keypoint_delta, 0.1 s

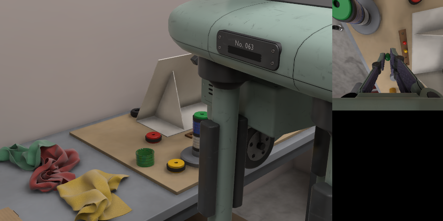R 150 438 1311, 0 100 1, -46 -1 89, 12. Base. Camera 613, -1 35 94, 100 2 0

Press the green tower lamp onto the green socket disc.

R482482452495500502501500491 B500500500
